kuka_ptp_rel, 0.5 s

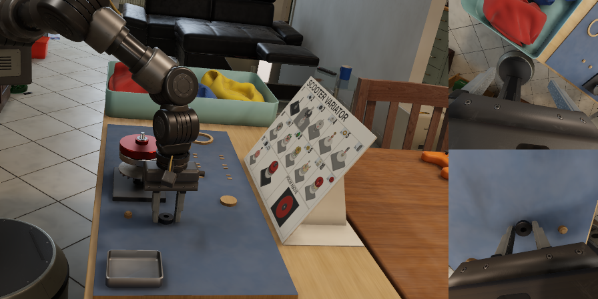R joints -5 111 -37 90 -48 21 20, 280 -726 29, 0 1 -100, -95 30 0, 36. L joints 150 -3 -113 102 -47 53 -156, 386 -28 324, 0 0 -100, 0 -100 0, 110. Torso joints 594. Base. Camera -190 -1580 623, 52 75 -40, 85 -52 13

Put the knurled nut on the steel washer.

R: PTP_REL {A1 0.08, A2 -0.04, A3 -0.18, A4 -0.01, A5 0.07, A6 -0.01, A7 -0.06}
R: GRIP(28.4)
